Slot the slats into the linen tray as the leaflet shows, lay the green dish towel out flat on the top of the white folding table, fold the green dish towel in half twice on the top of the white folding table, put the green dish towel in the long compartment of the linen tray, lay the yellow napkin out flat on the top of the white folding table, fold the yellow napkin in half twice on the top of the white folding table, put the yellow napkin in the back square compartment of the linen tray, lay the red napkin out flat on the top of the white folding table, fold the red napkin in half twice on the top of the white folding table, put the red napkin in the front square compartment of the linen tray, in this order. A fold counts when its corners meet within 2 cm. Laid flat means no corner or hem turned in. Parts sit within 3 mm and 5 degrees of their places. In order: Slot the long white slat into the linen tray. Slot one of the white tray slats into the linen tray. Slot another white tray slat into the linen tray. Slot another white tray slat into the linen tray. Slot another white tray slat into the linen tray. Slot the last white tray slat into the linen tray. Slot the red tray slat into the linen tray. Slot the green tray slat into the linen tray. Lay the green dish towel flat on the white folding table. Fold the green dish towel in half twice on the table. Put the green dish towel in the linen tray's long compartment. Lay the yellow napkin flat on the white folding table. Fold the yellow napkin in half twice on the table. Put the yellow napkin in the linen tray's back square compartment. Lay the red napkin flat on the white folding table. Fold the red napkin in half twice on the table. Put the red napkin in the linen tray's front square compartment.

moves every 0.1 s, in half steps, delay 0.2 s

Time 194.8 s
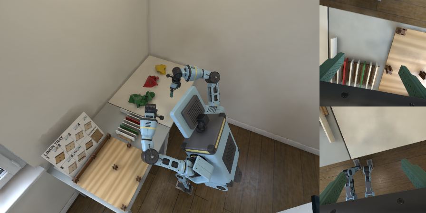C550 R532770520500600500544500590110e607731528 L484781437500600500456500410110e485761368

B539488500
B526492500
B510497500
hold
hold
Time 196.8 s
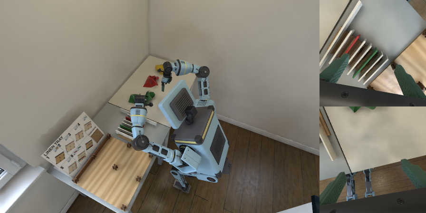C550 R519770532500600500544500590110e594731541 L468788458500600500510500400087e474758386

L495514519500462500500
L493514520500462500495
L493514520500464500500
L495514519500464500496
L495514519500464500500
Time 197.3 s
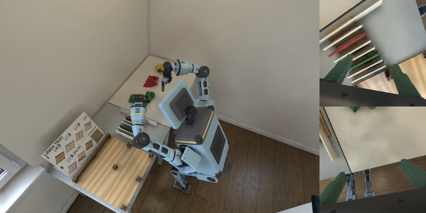C550 R519770532500600500544500590110e594731541 L466791464500600500544500410078e475758390

L495514519500464500495
L493514520501462502500
L493514520501462502496
L493514520500464500500e508496518
L493512520500464500495
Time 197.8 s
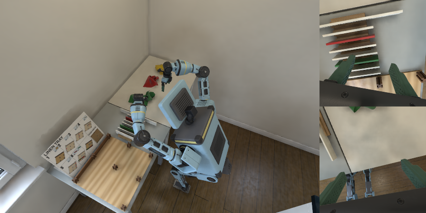C550 R519770532500600500544500590110e594731541 L464795469500600500573500432065e476759395

L493512520500462500500
L495514519500464500496
L495516519500464500500
L495516519501462502497
L495518519501462502500
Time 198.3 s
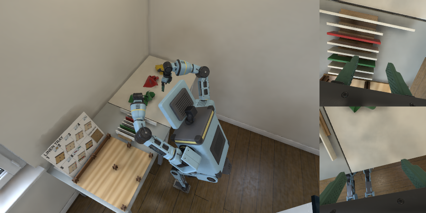C550 R519770532500600500544500590110e594731541 L463799474500600500592500462056e478759400

L495518519500464500496
L495518519500464500500
L493518520500464500496
L495518519500464500500
L495518519500462500497
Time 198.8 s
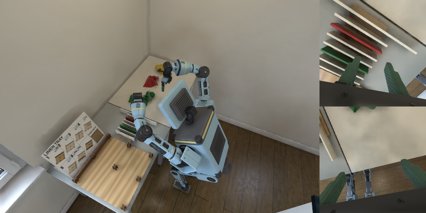C550 R519770532500600500544500590110e594731541 L461804480500600500600500497045e479761406

L493518520500462500500
L493518520501464502496
L496518521501464502500
L495518519500462500497
L495518519500464500500
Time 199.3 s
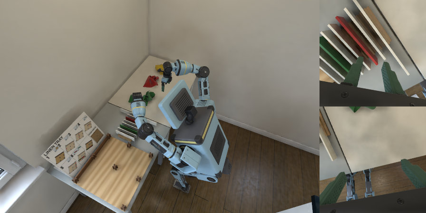C550 R519770532500600500544500590110e594731541 L459809485500600500595500533038e481764412

L495518519500464500496
L495518519500462500500
L492518518500462500496
L493518520501464502500
L495518519501464502497
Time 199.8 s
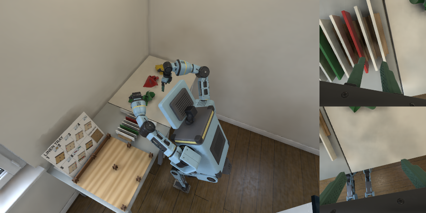C550 R519770532500600500544500590110e594731541 L458814491500600499577500564027e484767419

L494518517500464500500
L494516517500466500500
L497510511500478500500
Le498512504
Le492518498
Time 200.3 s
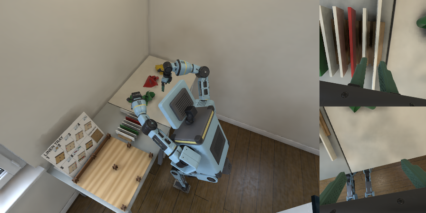C550 R519770532500600500544500590110e594731541 L456818495500600500554500584024e487771425

Le493520500
Le494522501
hold
L499502503500494500496e501516509
L497510511500480500500
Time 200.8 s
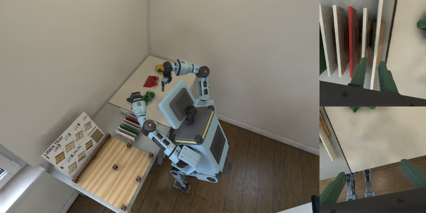C550 R519770532500600500544500590110e594731541 L456818495500600500554500584024e485776425

L496514516500474500500
L497508511500484500500
L499502503
hold
hold
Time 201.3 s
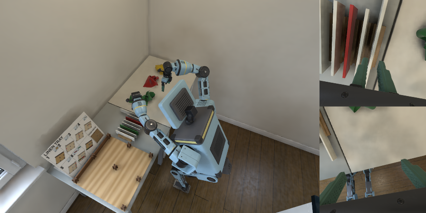C550 R519770532500600500544500590110e594731541 L455820498500600500541500591020e488778429

hold
hold
L501532502
L501564502
L498576501
L500570500501500502500
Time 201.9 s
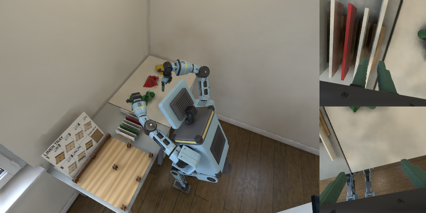C550 R519770532500600500544500590110e594731541 L456827498500600500541500591020e487782428

L500556500
L500536500
L500516500
L500506500
hold
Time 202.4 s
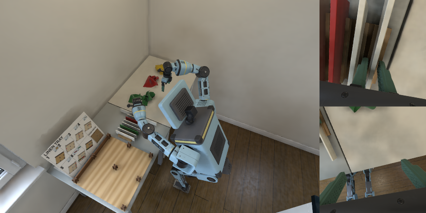C550 R519770532500600500544500590110e594731541 L455840498499600500541500591020e484789426

L500500500500500500480
hold
hold
hold
hold
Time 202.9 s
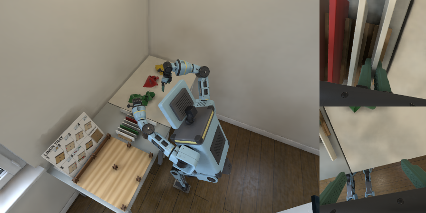C550 R519770532500600500544500590110e594731541 L455840498499600500541500591007e484789426

hold
L502482499
L501462497
L499440498
L500426496
L498424476
L492434451e466474450
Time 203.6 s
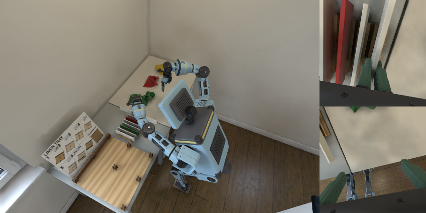C550 R519770532500600500544500590110e594731541 L455828497499600500541500591007e485782426

L489460425
L489486407
L490498399
L490500399
L492500398
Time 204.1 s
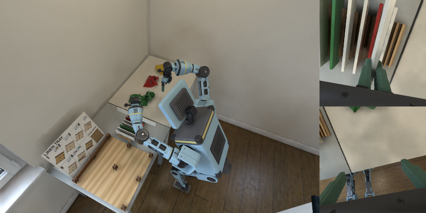C550 R519770532500600500544500590110e594731541 L453819476499600501541500591007e472780403

L492500398
L489500398
L486500397
L484502398
L483502399
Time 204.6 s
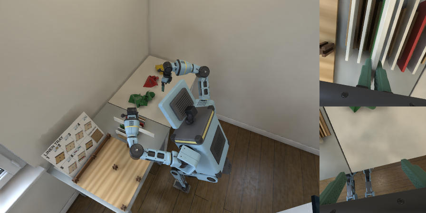C550 R519770532500600500544500590110e594731541 L450818448499600501541500591007e466782374

L479500401
L476500403
L472500405e516502424
L468498405
L464498407
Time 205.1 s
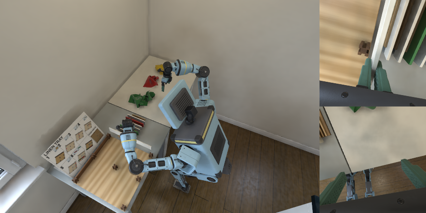C550 R519770532500600500544500590110e594731541 L444819421499600500541500591007e469784350

L462498411
L460502412
L457502411e523500452
L456502410
L455500411
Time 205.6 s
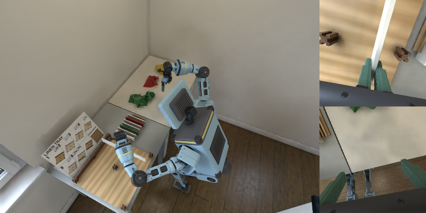C550 R519770532500600500544500590110e594731541 L434819396500600500541500591007e475786334

L455502411
L456500410
L456500410
L456500410
L455500411
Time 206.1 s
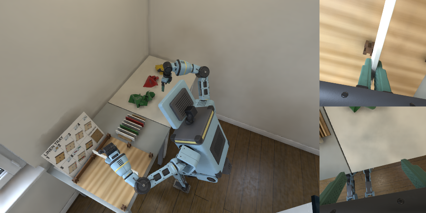C550 R519770532500600500544500590110e594731541 L422819370500600501542500591007e481787325

L451498413e502490496
L451498413
L453498412
L455498411
L457498414
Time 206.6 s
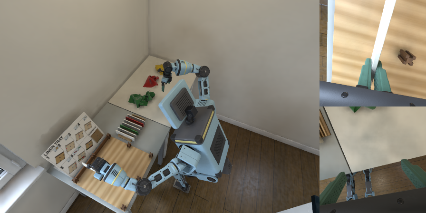C550 R519770532500600500544500590110e594731541 L410819345500600501541499591007e481786325

L462506423
L467514436
L481524463
L493530488
L499520498
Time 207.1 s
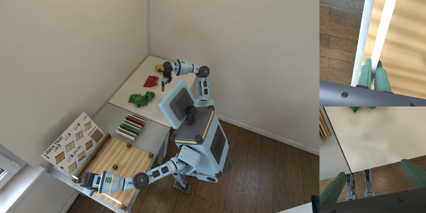C550 R519770532500600500544500590110e594731541 L401822326500600501541499591007e476784333

hold
hold
hold
L498500501
hold
L498502501
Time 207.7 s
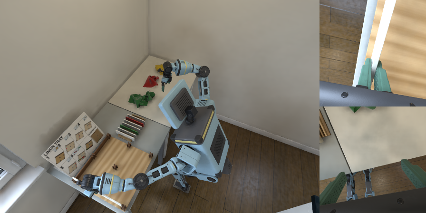C550 R519770532500600500544500590110e594731541 L401825326499600500541500591007e476785332

L498504501
L498506501
L498508501
L498510501
L500510500
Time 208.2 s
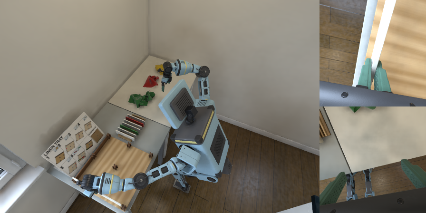C550 R519770532500600500544500590110e594731541 L400827326499600500541500591007e476786333

L500510500
L500510500
L500510500
L498512501
hold
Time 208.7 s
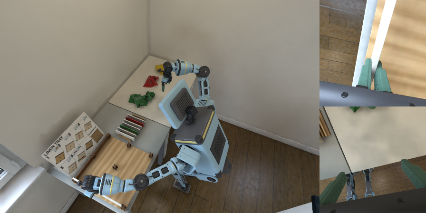C550 R519770532500600500544500590110e594731541 L400829326499600501541500591007e477787331

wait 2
L498502501
L499502503
L501500502
hold
L501502502498500497500
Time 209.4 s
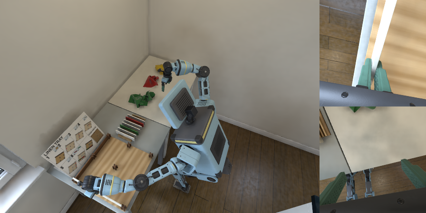C550 R519770532500600500544500590110e594731541 L401830326499600501541500591007e477787331

L501504502
L498506501
L498508501498500497500
L498508501
L498508501498500497500
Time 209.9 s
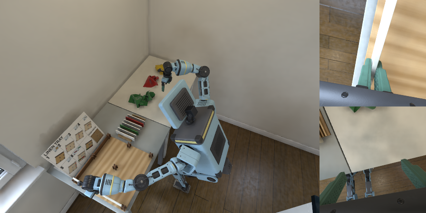C550 R519770532500600500544500590110e594731541 L401830326500600500541500591007e477788331

L499508503498500497500
L499510503
L497508502498500497500
L497506502
hold
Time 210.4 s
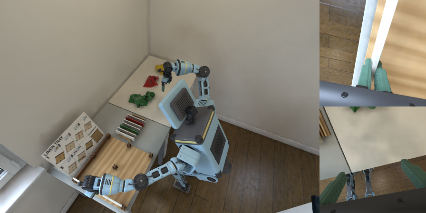C550 R519770532500600500544500590110e594731541 L401832326501600499541500591008e476788333

hold
L497502502498500497500
L497498502
L499494503498498497500
L499492503
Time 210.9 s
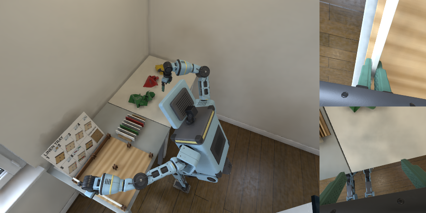C550 R519770532500600500544500590110e594731541 L401832326503600499541500591007e475788334

L500490500499500498500
L500490500499500498500
L502490499498500497500
L500490500
L500490500499500498500
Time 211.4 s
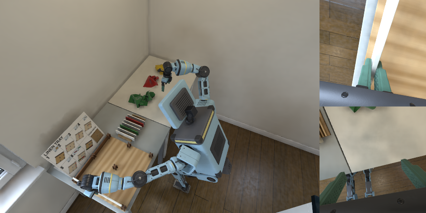C550 R519770532500600500544500590110e594731541 L401830326505600497541500591007e474786337

L502490499499500498500
hold
hold
hold
hold
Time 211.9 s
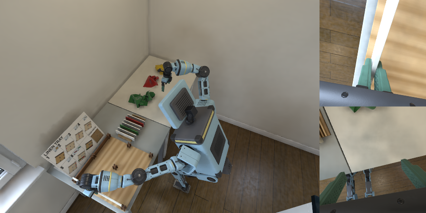C550 R519770532500600500544500590110e594731541 L401828326506600497541500591007e473785339

hold
L502500499
L502502499
L502502499501500497500
L502504499
hold
L502504499
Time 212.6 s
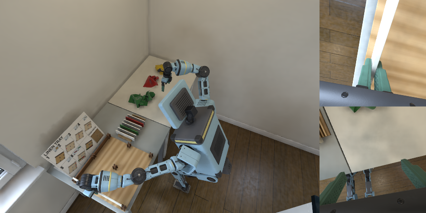C550 R519770532500600500544500590110e594731541 L401828326508600497541500591007e472785340

L502504499499498498500
L502504499
L502504499
L502504499499500498500
L501506497
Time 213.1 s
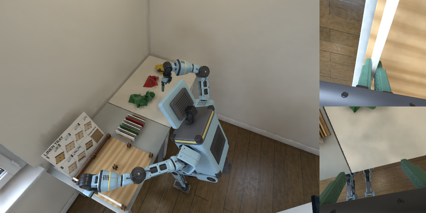C550 R519770532500600500544500590110e594731541 L401829326508600496541500591007e472785341

hold
L502504499499498498500
L502504499
hold
hold
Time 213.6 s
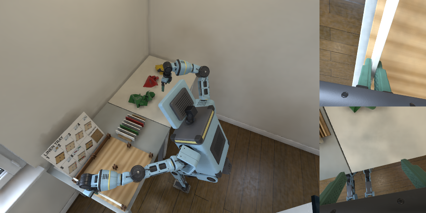C550 R519770532500600500544500590110e594731541 L401830326510599495541501591007e471785344

L502506499
L499512498
L500516500
L500516500
L500514500
L500516500
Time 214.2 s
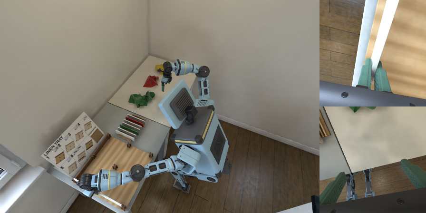C550 R519770532500600500544500590110e594731541 L401832326510599495541500591007e471786344

L500516500
L500516500
L500514500
L500514500
L500510500
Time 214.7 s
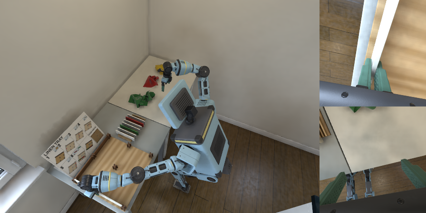C550 R519770532500600500544500590110e594731541 L401837326510599495541500591007e471789342

L498506501
L500506500
L501506502
L500506500
L500508500
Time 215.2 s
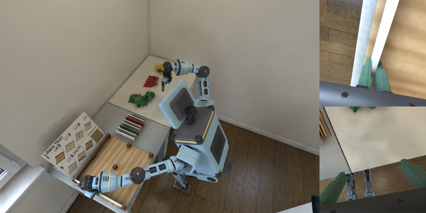C550 R519770532500600500544500590110e594731541 L401839326510599495541500591007e472790341

hold
hold
L500504500
L500500500
L500498500
L500494500
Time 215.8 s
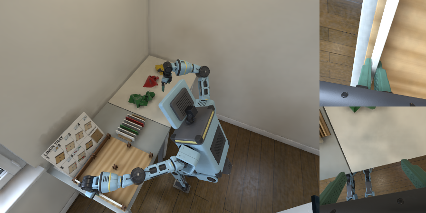C550 R519770532500600500544500590110e594731541 L401839326510599495541500591007e472790341

hold
hold
hold
L501504502
L501508502
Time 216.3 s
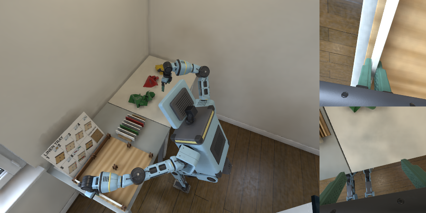C550 R519770532500600500544500590110e594731541 L401839326510599495541500591007e471790342

L500508500
L500508500
L498512501
L498514501
L500516500
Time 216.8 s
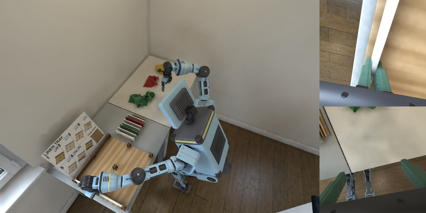C550 R519770532500600500544500590110e594731541 L401839326510599495541500591007e471790342

L500518500
L500520500
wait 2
L500514500
L500510500
L500506500
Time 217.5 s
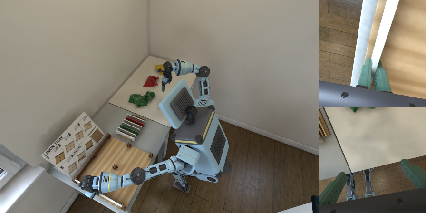C550 R519770532500600500544500590110e594731541 L401839326509599495541500591007e472790341

L500502500
L500496500
L501494502
L501494502
hold
hold
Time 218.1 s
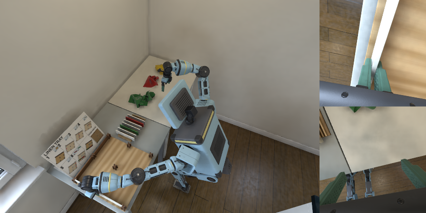C550 R519770532500600500544500590110e594731541 L401839326510599495541500591007e472790341

hold
L500490500
L500480500
L501478502
L501478502
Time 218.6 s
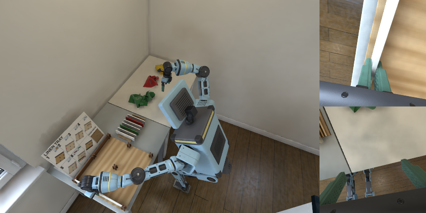C550 R519770532500600500544500590110e594731541 L401836326510599495541500591007e471788342

L500478500
L500482500
L500498500
L502512499
L500520500
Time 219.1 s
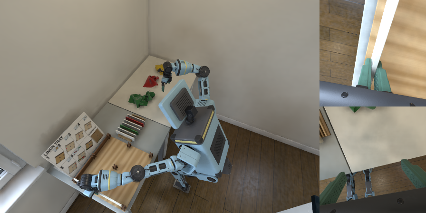C550 R519770532500600500544500590110e594731541 L401832326510599495541500591007e471786345

L500520500
L498520501
L498518501
L500516500
L500512500
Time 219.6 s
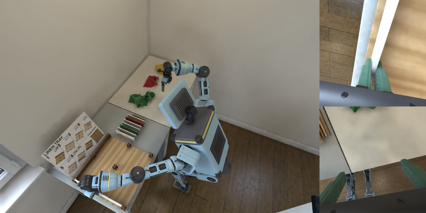C550 R519770532500600500544500590110e594731541 L401838326510599495541500591007e471789343

L500510500
L502510499
L502512499
L502518499
L502522499
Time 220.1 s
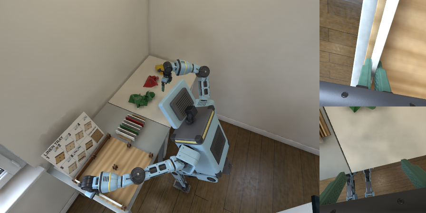C550 R519770532500600500544500590110e594731541 L401839326509599495541500591007e471790342

L502526499
hold
hold
hold
L502518499
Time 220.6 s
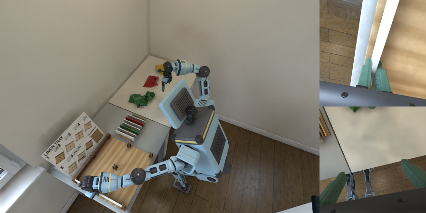C550 R519770532500600500544500590110e594731541 L401840326509600496541501591007e472790341

L502512499
L502506499
L502502499
L502496499
L503492501
hold
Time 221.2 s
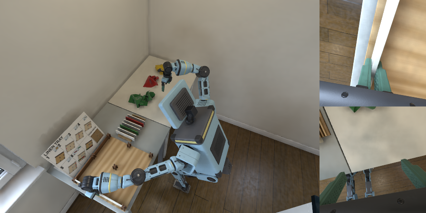C550 R519770532500600500544500590110e594731541 L401840326509599496540500591007e472790341

hold
L500498500
hold
hold
L501504502
